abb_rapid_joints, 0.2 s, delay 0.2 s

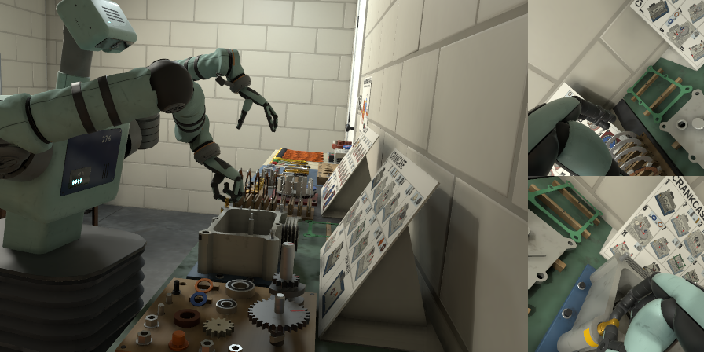R joints 127 7 -88 96 110 -106 156, 369 170 965, 0 0 -100, 100 -8 0, 1, tips 14 28 90, 16 45 92, 6 38 52. L joints 88 136 -56 128 130 -79 54, 353 423 1132, 0 0 -100, -99 -16 0, 81, tips 13 10 103, 18 -89 104, 3 -90 105. Torso joints 200. Camera 741 -872 1241, -26 95 -18, 96 28 6
T_ROB_R: MoveAbsJ [126.9,6.5,-87.6,96.2,110.4,-105.6,155.9], vmax, fine, tool0;
T_ROB_R: g_MoveTo 1.1;
T_ROB_R: Set_thumb [14.2,27.8,90.0];
T_ROB_R: Set_index [15.6,45.3,92.0];
T_ROB_R: Set_middle [5.5,37.9,52.3];
T_ROB_L: MoveAbsJ [88.3,136.2,-56.2,128.1,130.1,-79.3,53.6], vmax, fine, tool0;
T_ROB_L: g_MoveTo 80.6;
T_ROB_L: Set_thumb [12.7,10.3,103.3];
T_ROB_L: Set_index [17.8,-89.0,104.3];
T_ROB_L: Set_middle [3.4,-89.5,105.2];
Set_torso [199.9];

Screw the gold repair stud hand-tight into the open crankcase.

T_ROB_R: MoveAbsJ [113.1,13.9,-79.7,105.2,91.2,-97.5,124.9], vmax, fine, tool0;
T_ROB_R: g_MoveTo 5.1;
T_ROB_R: Set_thumb [14.1,25.5,90.0];
T_ROB_R: Set_index [15.6,47.5,92.1];
T_ROB_L: MoveAbsJ [88.1,135.9,-56.3,128.3,129.6,-79.0,53.9], vmax, fine, tool0;
Set_torso [201.7];
